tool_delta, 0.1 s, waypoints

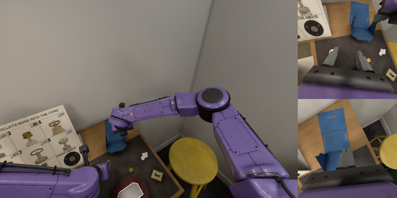R -133 588 442, -10 92 37, 96 -1 28, 1. L -201 566 251, -13 79 60, 98 0 21, 56. Base. Camera 671, 0 64 77, 100 0 0

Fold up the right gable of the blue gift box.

R483499496501522500499 L500500502501501499500 B500500500
